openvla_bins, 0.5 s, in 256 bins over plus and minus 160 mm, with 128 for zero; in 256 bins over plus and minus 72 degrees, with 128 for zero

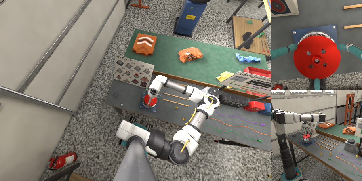R 149 84 1037, 1 38 93, 60 74 -30, 121, tips 0 -65 199, 57 34 199, -59 35 199. Base. Camera 1115, 0 -37 -93

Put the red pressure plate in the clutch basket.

128 131 137 128 128 128 155 128 128 128 128 128 128 128 128 128 128 128 128
